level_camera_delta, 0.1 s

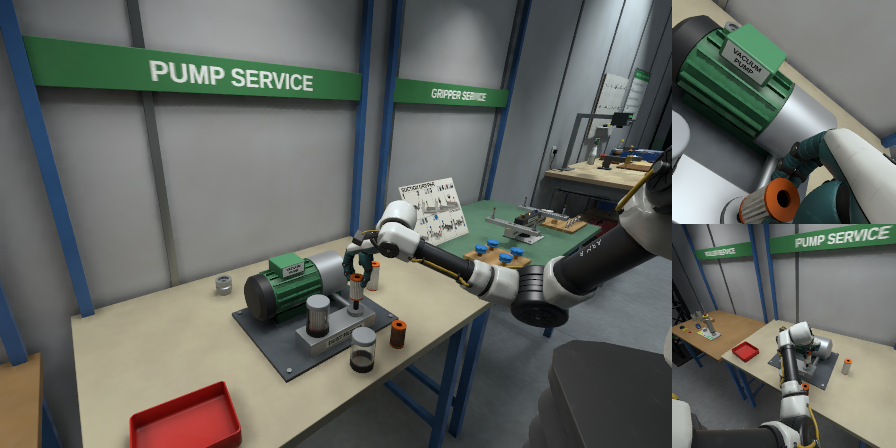R 74 438 759, 0 100 0, -61 0 79, 29, tips 15 24 124, 25 68 125, 6 68 125, -10 43 56, -22 42 51. Base. Camera 593, 1 35 94, 100 -4 0

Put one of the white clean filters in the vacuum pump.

R500502500500500500485t503526492i498486496m500489495r500500500l501499501 B500500500
